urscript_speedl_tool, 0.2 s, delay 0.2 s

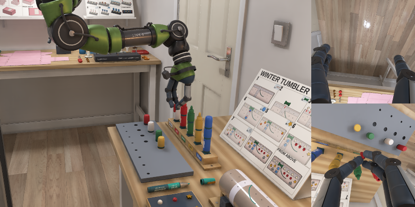R 79 369 1055, -14 99 9, -67 -16 73, 0, tips 0 -8 145, 12 9 147, -12 4 145. L -518 281 1857, 0 100 0, -93 0 -36, 126, tips 0 75 145, 12 -74 147, -12 -74 147. Base. Camera 519, 1 33 94, 100 -2 0

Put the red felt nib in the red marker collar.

speedl(in_tool([-0.104, 0.053, -0.013, -0.07, 0.01, 0.00]), a=5) # right
rq_move(255) # right
set_thumb([0.000, 0.000, 0.000]) # right
set_index([0.000, 0.000, 0.000]) # right
set_middle([0.000, 0.000, 0.000]) # right
speedl(in_tool([0.000, 0.000, 0.000, 0.00, 0.00, 0.00]), a=5) # left
rq_move(0) # left
set_thumb([0.000, 0.000, 0.000]) # left
set_index([0.000, 0.000, 0.000]) # left
set_middle([0.000, 0.000, 0.000]) # left
set_base([0.000, 0.000, 0.00])
